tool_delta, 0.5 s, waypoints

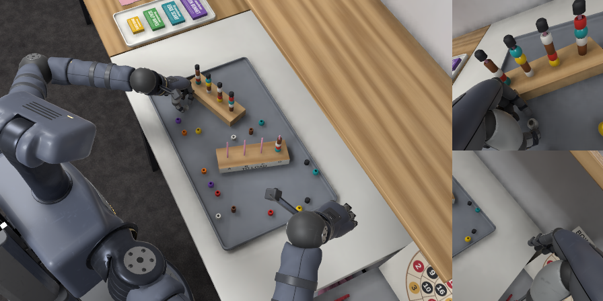R 208 1048 434, 0 100 0, 73 0 68, 96, tips 15 -12 123, 21 106 124, 4 106 125, -13 107 122, -28 104 102. L -135 1277 953, 16 98 -11, -58 0 -81, 11, tips 15 -28 124, 15 -65 125, 7 -43 74, -10 -40 66, -21 -39 59. Camera 1301, 0 85 52, 100 1 0

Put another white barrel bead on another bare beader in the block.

R500500500 L499500503500500500490t500493500i501509500m500500500l500500500
